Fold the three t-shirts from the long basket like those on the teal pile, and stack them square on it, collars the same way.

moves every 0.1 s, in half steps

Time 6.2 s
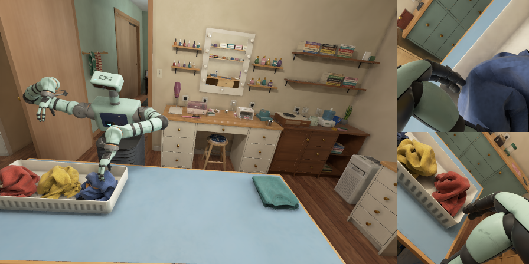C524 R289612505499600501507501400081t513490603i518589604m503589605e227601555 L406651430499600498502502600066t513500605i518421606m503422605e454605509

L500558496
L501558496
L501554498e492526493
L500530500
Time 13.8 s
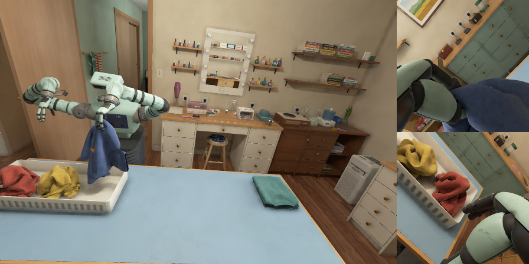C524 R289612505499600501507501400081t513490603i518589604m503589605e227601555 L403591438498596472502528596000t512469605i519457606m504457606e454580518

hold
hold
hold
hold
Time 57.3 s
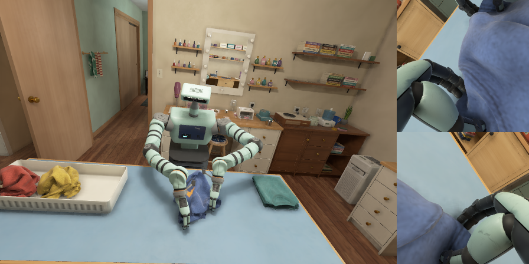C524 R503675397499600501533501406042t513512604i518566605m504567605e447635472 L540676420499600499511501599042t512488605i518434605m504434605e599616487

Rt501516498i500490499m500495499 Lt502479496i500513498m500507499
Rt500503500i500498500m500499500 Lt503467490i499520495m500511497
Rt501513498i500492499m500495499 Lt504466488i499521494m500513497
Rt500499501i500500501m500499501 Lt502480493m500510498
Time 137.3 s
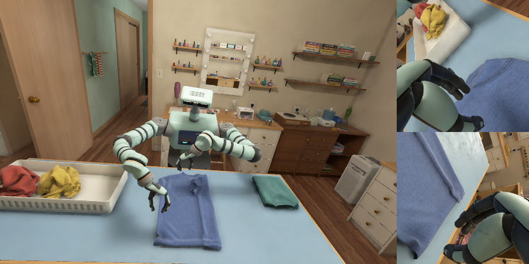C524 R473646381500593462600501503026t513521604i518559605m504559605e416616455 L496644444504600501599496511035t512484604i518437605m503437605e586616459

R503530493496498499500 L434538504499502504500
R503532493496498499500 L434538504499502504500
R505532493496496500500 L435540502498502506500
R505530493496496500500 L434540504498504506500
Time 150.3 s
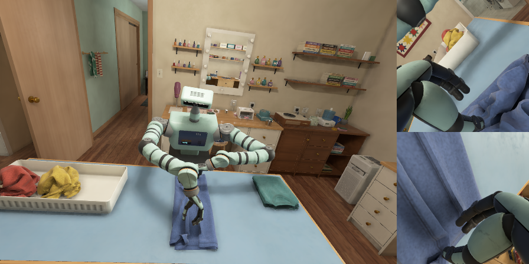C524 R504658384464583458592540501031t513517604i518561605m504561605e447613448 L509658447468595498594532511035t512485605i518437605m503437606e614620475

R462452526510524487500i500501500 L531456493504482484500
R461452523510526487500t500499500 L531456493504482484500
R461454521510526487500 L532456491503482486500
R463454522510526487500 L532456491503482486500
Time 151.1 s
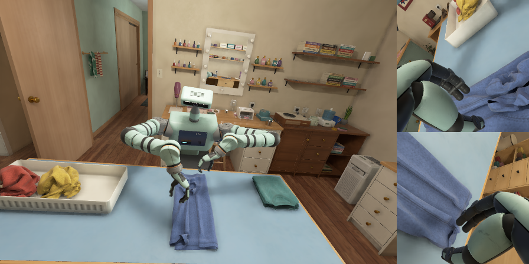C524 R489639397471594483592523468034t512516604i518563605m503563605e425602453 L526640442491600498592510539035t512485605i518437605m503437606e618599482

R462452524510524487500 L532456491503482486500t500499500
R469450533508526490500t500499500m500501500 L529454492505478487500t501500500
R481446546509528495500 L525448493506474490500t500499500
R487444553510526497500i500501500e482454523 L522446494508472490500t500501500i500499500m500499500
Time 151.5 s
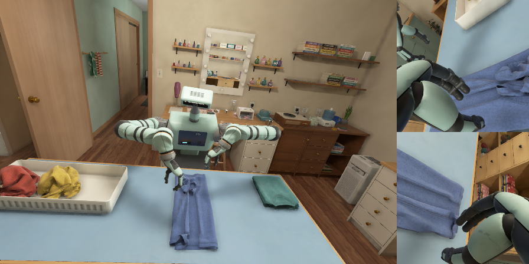C524 R483629405476597494585518451035t512515604i518563605m503564605e417595458 L534630440500600502584499554035t513484605i518437605m503437606e618591485

R489446554510526497500 L521446496510470491500t500500499i501500500m500500499
R488446556510528497500t500499500m500501500 L521446496507470492500t500501500i500499500m500499500
R488446556509528499500 L521448496507470492500
R488444556509528499500i500501500 L521446496507470492500t500501500
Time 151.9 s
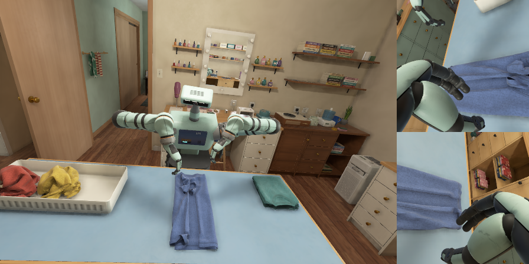C524 R481617417478597505573520435037t512515604i518564605m503564605e412585464 L540619440504599509569490572037t512485605i518436605m503436605e616583488

R488446556510528497500 L521446496507472492500
R489446554510526497500t500499500 L519446495507472492500t500501500i500499500m500499500
R489444554510526497500 L519446495508470490500
R487444553507528499500i500501500m500501500 L522446494508470490500t500501500i500499500
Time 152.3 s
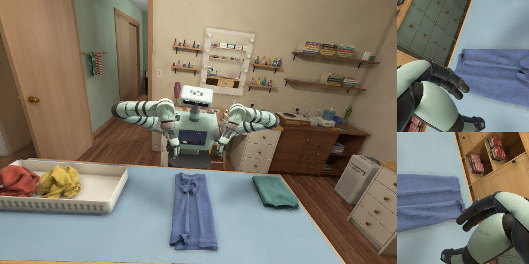C524 R479605430482597516559524423038t512514604i518565605m503565606e410576471 L545607439507598517550482585038t512486605i518435605m503435606e612575490

R486444555507528499500 L521446496507470492500
R490458541507520499500 L515460500507478494500
R496480520 L506482500
hold
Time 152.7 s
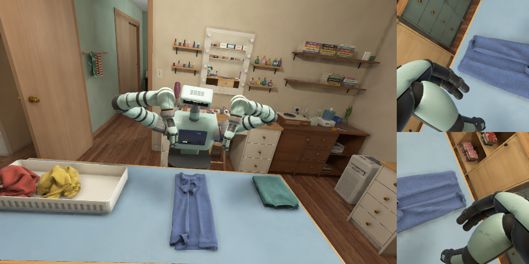C524 R477597439486597522547526416039t512514604i518565605m503566606e408570476 L549599439508597523535476590039t512487604i518435605m503435606e609570491

hold
hold
L500496504
hold
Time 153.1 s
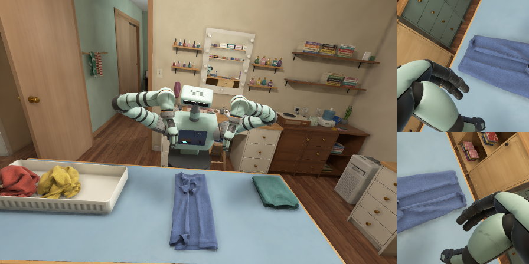C524 R478597438486596522547527416039t512514604i518565605m503566606e408570476 L549599439508597523535476590039t512487604i518435605m503435606e609570491

L500496504
hold
hold
L501496503 B499500500
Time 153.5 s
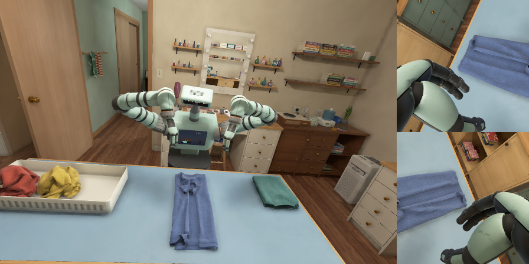C524 R478597438486596522547527416039t512514604i518565605m503566606e408570476 L549599439508597523535476590039t512487604i518435605m503435606e609570491

B489500500
B474500500
B463500500
B460500499
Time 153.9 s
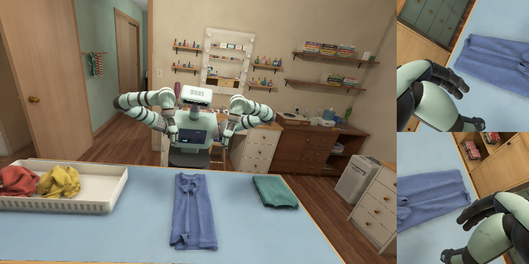C524 R477598447486596523547527416039t512514604i518565605m503566606e407570487 L549599448508597523535475590039t512487604i518435605m503435606e608570501

B465500499
B479500500
hold
hold
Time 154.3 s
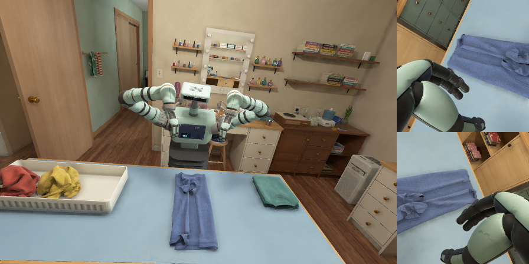C524 R476597460486597522547526416039t512514604i518565605m503566606e407571496 L548598460508597522536476590039t512487604i518435605m503435606e607570510

hold
hold
L498488521
hold
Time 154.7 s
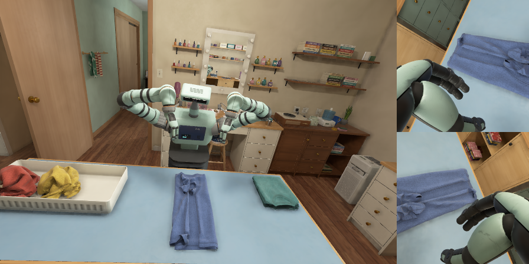C524 R476597458486596522547526416039t512514604i518565605m503566606e407570496 L548599459508597523536476590039t512487604i518435605m503435606e608570511

hold
hold
hold
hold
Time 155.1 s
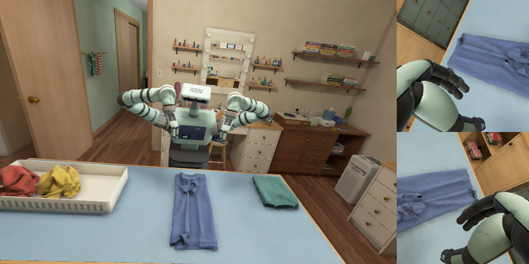C524 R476598457486596523547527416039t512514604i518565605m503566606e407570496 L548599458508597523535475590039t512487604i518435605m503435606e607570510

Le500512489
Le502530473
Le500542461
Le499546461
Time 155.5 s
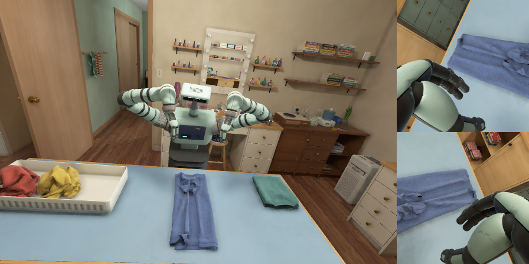C524 R476597458486596522547526416039t512514604i518565605m503566606e407570496 L548599459508597523536476590039t512487604i518435605m503435606e608575506

Le494548461
Le490548459
Le488548461
Le486544464
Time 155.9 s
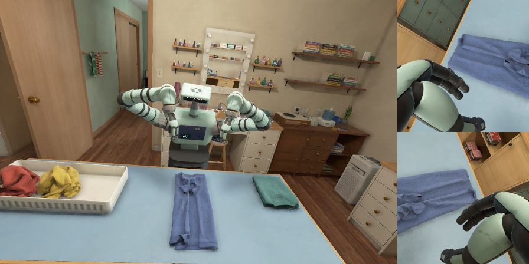C524 R476597458486596522547526416039t512514604i518565605m503566606e407570496 L548599458508597523535476590039t512487604i518435605m503435606e607586498

Re502522479
Re504542463
Re508554458
Re513554458
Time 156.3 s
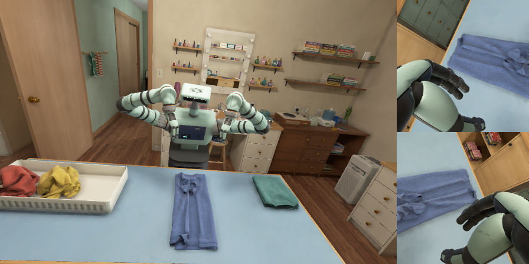C524 R476597458486596522547526416039t512514604i518566605m503566606e407578490 L548599459508597523535476590039t512487604i518435605m503435606e606589496

Re517554457
Re520550461
Re524552462
Re527548466
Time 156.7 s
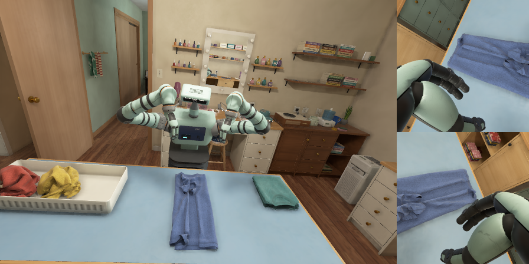C524 R476597458486597522547526416039t512514604i518566605m503566606e411589482 L548599459508597523536476590039t512487604i518435605m503435606e605589496

Re530546469
Re529538475 L500496500e500498500
R504516510498500499500e518544481 L494516510497500501500
R508546527493502497500 L485546526492498503500e517532496
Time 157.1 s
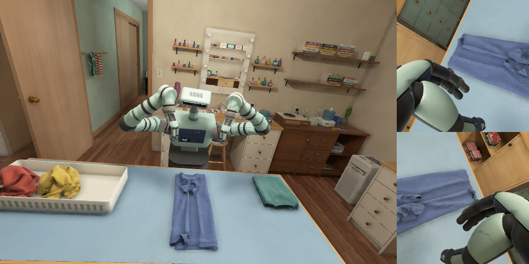C524 R477599458487597522547525416039t512514604i518566605m503566606e416597476 L547600458508597522535476590039t512487604i518435605m503435606e606589496

R511578532493504497500e496584488 L479576530490496503500
R515588521494504498500 L478584517492496503500e510566487
R515576521493502497500 L478574517492498503500
R514584529493502497500 L477584525492496503500
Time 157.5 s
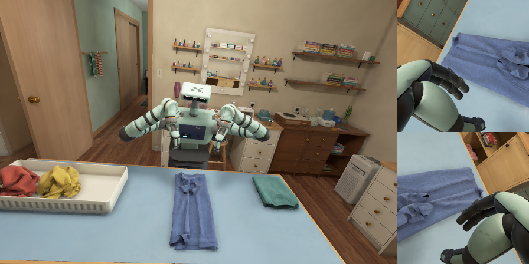C524 R480617464490598516546519413039t512514604i518566605m503566606e414614475 L542618463505599515534484593039t512487604i518435605m503435606e609601495

R514578529491502496500e503582497 L477578525490496503500e503558488
R513576527491502494500 L478574523492498503500
R511578526493504495500e507584509 L479574524492498503500
R512576529493504497500 L479574526490496504500e494564493
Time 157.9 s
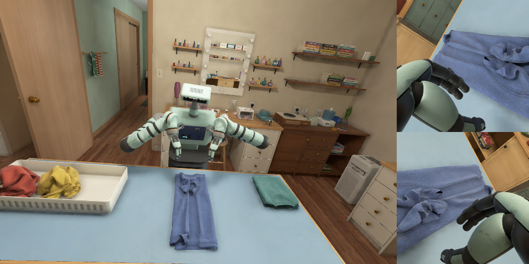C524 R483636469494599509544511411039t512514604i518566605m503566606e415632476 L538636468503600508532491594039t512487604i518435605m503435606e610613493

R513578531491502496500 L479576526490496503500e488578493
R512578529491502496500 L479576524492496503500
R510564523493502497500 L481564520492498503500
R510548519496502499500 L486548518495498502500
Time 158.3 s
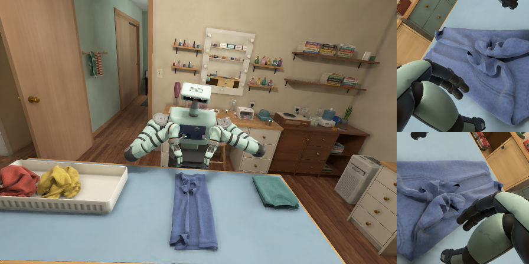C524 R486653475497600503543504410039t512514604i518566605m503566606e417651482 L533653473500600502529498596039t512487604i518435605m503435606e608627492

R507536514496502499500e516560524 L487536516496500500500e468594500
R506532513496502499500 L488534514498500499500e422690518
R507534509e527572539 L491534507497498501500e401706546
R504534506498500499500 L495534502
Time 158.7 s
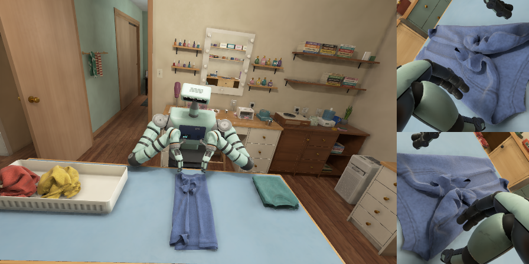C524 R487661477498600500541501409039t512514604i518566605m503566606e420662488 L531662475498600500528501596039t512487604i518435605m503435606e594659497

R499498502500500500500 L499494504500500500500e506492496
Le518470483
hold
R499498502
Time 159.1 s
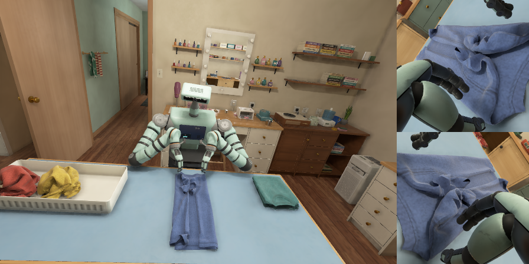C524 R487661477498600500541501409039t512514604i518566605m503566606e420662488 L531661475498600500528501596039t512487604i518435605m503435606e595657496

hold
R499496502500500500500
R500490504
R499482504e501486487
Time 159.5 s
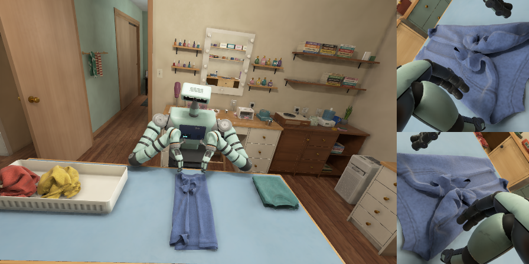C524 R487660477497600500541501409039t512514604i518566605m503566606e420661487 L531662475498600500528500596039t512487604i518435605m503435606e595658497

R497478501
R501486503
hold
hold
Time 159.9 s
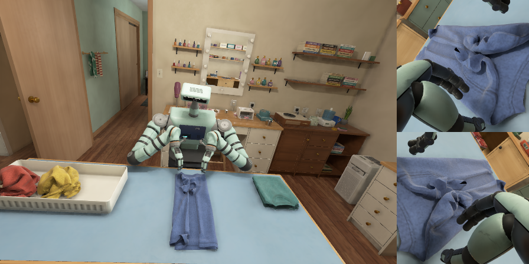C524 R487658477497600500541501409039t512514604i518566605m503566606e420657485 L531661475498600500528501596039t512487604i518435605m503435606e595657496

hold
Rt500502500i500499500m500498500 Lt500498500i500502500m500502500
Rt501503500 Lt500497500
Rt501515498i500491499m500495499 Lt501485498i500509499m500505499
Rt500502500i500497500m500497500 Lt500497500i500502500m500502500
Rt501508498i500495499m500496499 Lt501489498i500507499m500505499
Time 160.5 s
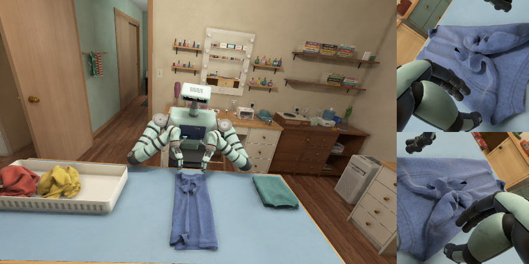C524 R487658477497600500541501409026t513522604i518560605m503562605e420657485 L531661475498600500528501596026t513478604i518441605m503439605e595657496

Rt500497501i500501501m500499500 Lt500502500i500500501m500501500
Rt500501500i500499500m500499500 Lt500498500i500502500m500502500
Rt501515496i500489498m500494499 Lt501486496i500510497m500505498
Rt500500501i500497500m500497500 Lt500502501i500501500m500500501
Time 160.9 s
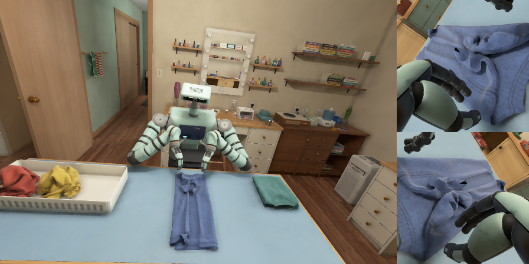C524 R487658477497600500541501409021t513525603i518557604m503559605e420657485 L531661475498600500528501596018t513474603i518445605m503442605e595657496

Rt501509498i500494499m500496499 Lm500500501
Rt499494502i500503501m500500501 Lt499506502i500496502m500500501
Rt500497501
Rt500506498i500496499m500497499 Lt501487497i500508498m500505499
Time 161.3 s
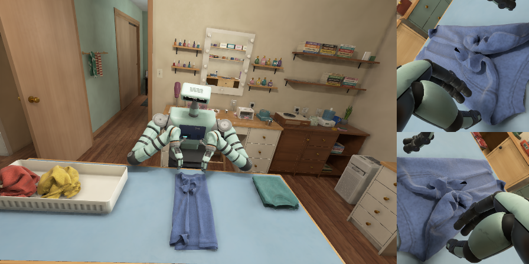C524 R487658477497600500541501409017t513526604i518555605m503557605e420657485 L531661475498600500528501596021t513477604i518443606m503443605e595657496

Rt500499501i500498501m500497500 Lt500498500i500503500m500504500
Rt500508498i500496499m500497499 Lt501491498i500507498m500503499
Rt499495502i500502501m500501501 Lt499505501i500498500m500501500
Rt500498501i500500501m500500501 Lt499503501i500500501m500501500
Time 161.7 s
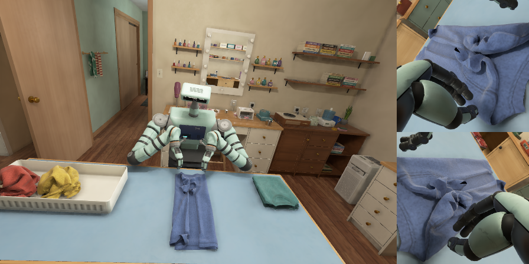C524 R487658477497600500541501409012t513529604i518553605m504554605e420657485 L531661475498600500528501596011t513471603i518449604m503447605e595657496

Rt500499501i500498501m500496501 Lt500503501i500498501m500500501
Ri500499500m500499500 Lt501488497i500508498m500504499
Rt501513496i500492497m500496498 Lt500498500i500503500m500503500
Rt500502499i500497499m500498499 Lt501491497i500507498m500504499
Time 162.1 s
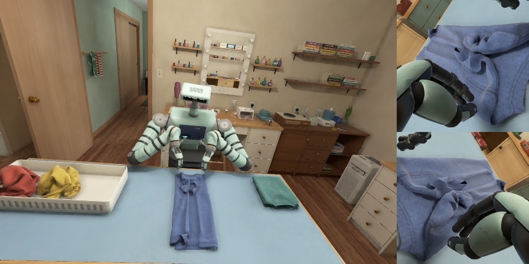C524 R487658477497600500541501409003t513534603i518548604m504551604e420657485 L531661475498600500528501596004t513467603i518452605m503450605e595657497

Rt501508497i500493498m500496499 Lt499505502i500498501m500500501
Rt499494502i500503502m500501501 Lt500497499i500502499m500501499
Rt499498502i500499501m500497501 Lt499505502i500497502m500500501
Rt499498502i500499501m500497501 Lt500499501i500502501m500504500
Rt500503501i500495500m500495500 Li500503501
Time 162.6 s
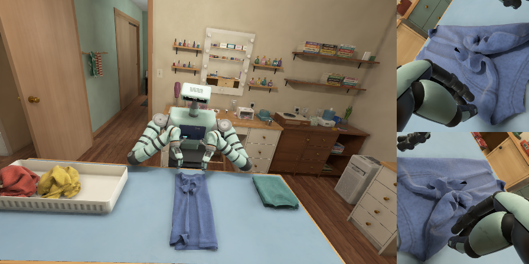C524 R487658477497600500541501409003t513532604i518547605m504548605e420657485 L531661475498600500528501596004t513469604i518452606m503451605e595657497

Rt500504500i500495500m500495500 Lt500496500i500506500m500505500
Rt501505498i500497499m500498499 Lt500496500m500505500
Rt502519492i499488495m500493497 Lt500494498i499505498m500502499
Rt504532482i498479488m501489494 Lt502479491i498516493m501506497
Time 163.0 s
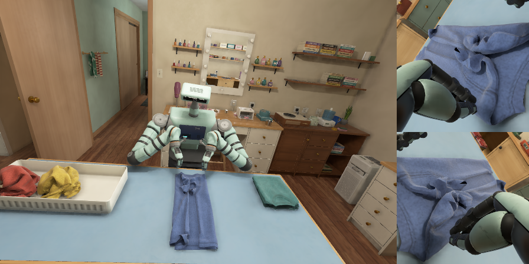C524 R487658477497600500541501409000t513537604i518543605m503543604e420657485 L531661475498600500528501596000t513465604i518457606m503457605e595657497

Rt506536475i497475484m501487492 Lt505467480i497525486m501511494
Rt507532477m501489494 Lt507464475i497527483m501512493
Ri497479486m501489493 Lt507467477
Lt508470478i497522485
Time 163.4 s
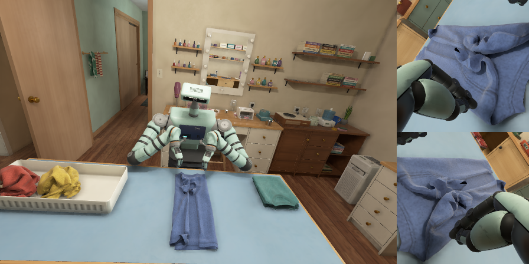C524 R487658477497600500541501409000t512543601i518539603m504541604e420657485 L531661475498600500528501596000t511457601i517464603m503458604e595657497

Li497520487
hold
hold
Lt507472480
R501496503
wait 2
R503536488504502501500e515558536 L502524486503498497500e493532519
R502564473509502504500e524588559 L502542468508498497500e491542527
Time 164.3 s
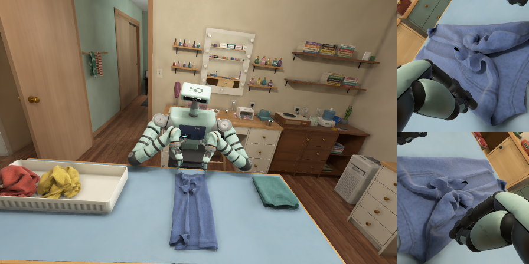C524 R488661475497600501541502409000t512543601i518539603m504541604e421662488 L531664474499600501528499596000t511455601i517465603m503458604e595660498

R502524462511502504500e505516509 L501508460510498497500e506484491
R498498499500500500500 L496482516496500500500e499494493
hold
R496498499
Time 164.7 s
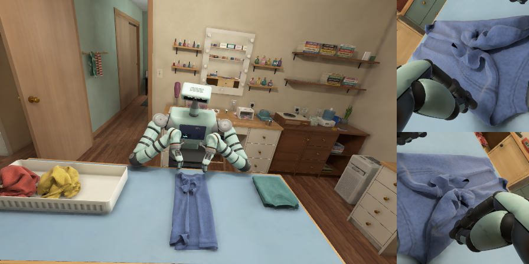C524 R488661475497600500540502409000t512543601i518539603m504541604e421662488 L531665474499600501528499596000t511455601i517465603m503458604e594661499

hold
hold
R497498501
hold
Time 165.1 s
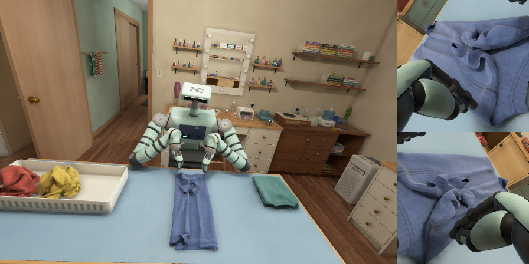C524 R488661475496600500540502408000t512543601i518539603m504541604e421662488 L531665474499600501528499596000t511455601i517465603m503458604e594661499

hold
R497498501500500500500
Re493492497
Re487484495 L497496501
hold
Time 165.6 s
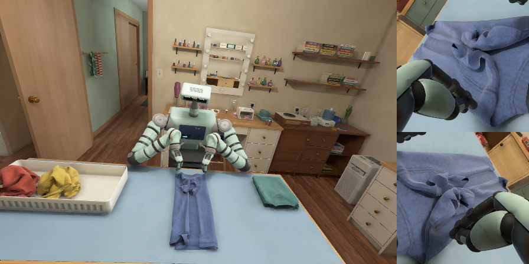C524 R487661474496600500540502408000t512543601i518539603m504541604e419659487 L531664473500600501528499596000t511455601i517465603m503458604e595660498

hold
hold
hold
hold
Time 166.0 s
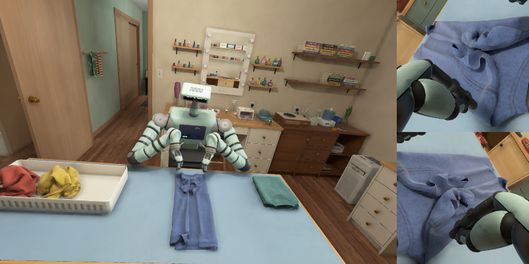C524 R487661475496600500540502408000t512543601i518539603m504541604e419659487 L531664473500600501528499596000t511455601i517465603m503458604e595660499

R499492502e487478495 L499492502e512478496
R500478504e457412485 L499478504e544412488
R500460506498500499500e445366491 L500460506e554366494
R500446506e454356503 L500446506e543358505
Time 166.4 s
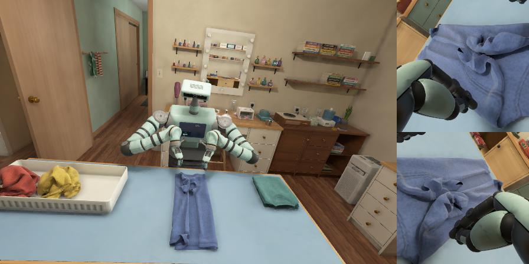C524 R487655475496600499540501408000t512543601i518539603m504541603e411640484 L531658474500600501527499596000t511455601i517465603m503458604e602642496

R500442504e467366508 L500442506499500502500e530370510
R499450502e480396513 L499452502e520398515
R500462500e486424518 L501462498e510424517
R501466498e489432517 L501464498e508432518
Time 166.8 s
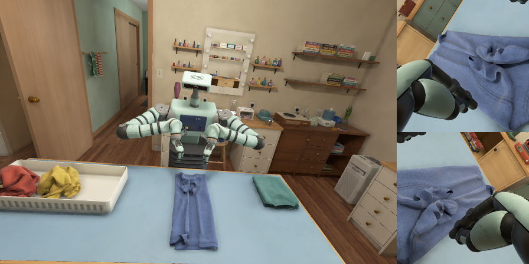C524 R487645475496600500540501408000t512543601i518539603m504541603e406615486 L531648474500600500527500596000t511455600i517465603m503458604e607617499

R500466500e491432516 L499466502e506432517
R499474502e493440517 L499476502e504440517
Re496460511 L499490502502500501500e504460512
R500498500502500501500
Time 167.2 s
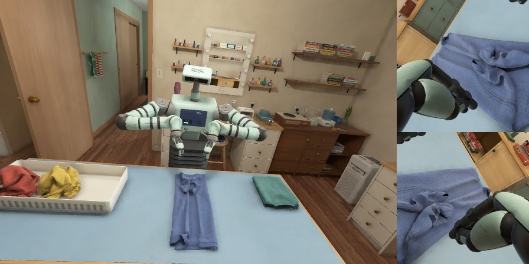C524 R487641475496600500540501408000t512543601i518539603m504541603e404602489 L531644474499600501527499596000t511455600i517465603m503458604e608604502

hold
hold
hold
hold
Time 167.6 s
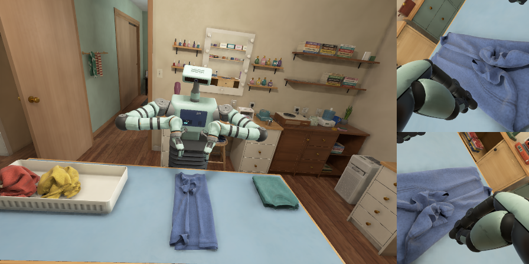C524 R487641474496600501540502408000t512543601i518539603m504541603e405601489 L531644473499600502527499596000t511455600i517465603m503458604e608604502

Le501464496
Le500426494
Le496416494
R499498502 Le491416496
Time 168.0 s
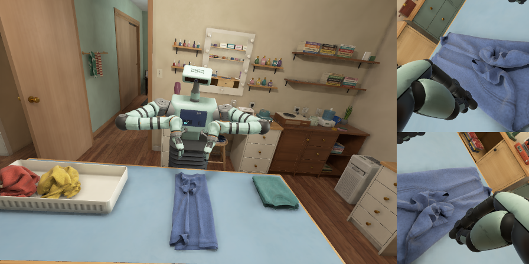C524 R487641475496600501540502408000t512543601i518539603m504541603e405601489 L531645474499600501527499596000t511455600i517465603m503458604e608591500

Le486418498
Le480418501
Le473422502
Le475434503
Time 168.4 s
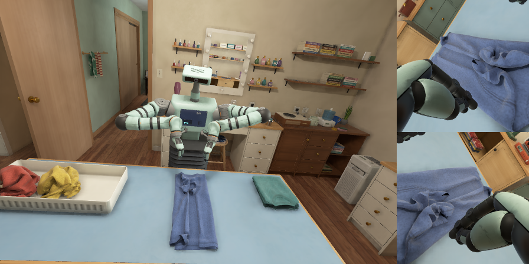C524 R487641474496600501540502408000t512543601i518539603m504541603e405601489 L531644473499600501527499596000t511455600i517465603m503458604e603572501

hold
hold
hold
hold
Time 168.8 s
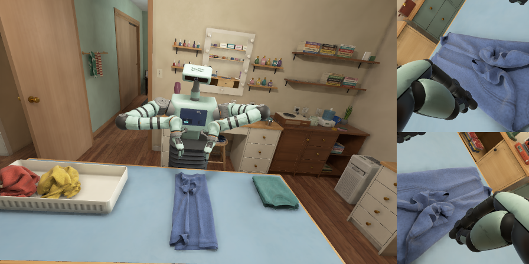C524 R487641475496600501540502408000t512543601i518539603m504541603e405601490 L531644473499600502527499596000t511455600i517465603m503458604e602568501

hold
R500496504e499478497
Re500442496
Re501420496
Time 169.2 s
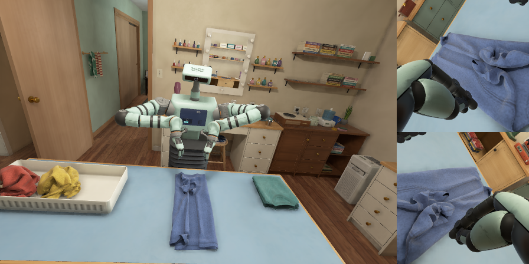C524 R487641475496600500540502408000t512543601i518539603m504541603e404595489 L531644474499600501527499596000t511454600i517465603m503458604e602568501

Re505416498
Re511418500
Re516420502
Re522420505
